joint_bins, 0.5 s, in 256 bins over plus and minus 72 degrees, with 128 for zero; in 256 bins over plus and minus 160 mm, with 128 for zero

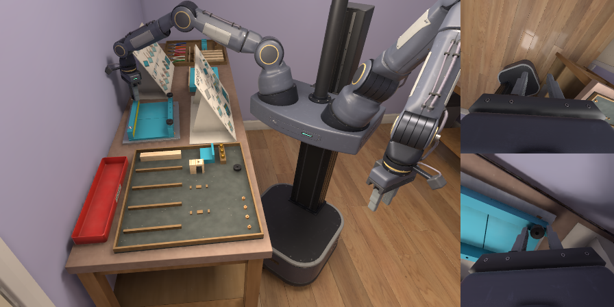R joints 54 53 -14 45 2 64 -49, 356 -726 76, 1 0 -100, -21 -98 0, 37. L joints 26 21 2 113 -29 42 -118, 378 370 141, 0 0 -100, 91 -42 0, 39. Torso joints 586. Base. Camera 1025 400 713, -61 -50 -62, -64 77 0

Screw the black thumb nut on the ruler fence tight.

128 128 128 127 128 129 127 47 128 128 128 128 128 128 128 91 128 128 128 128
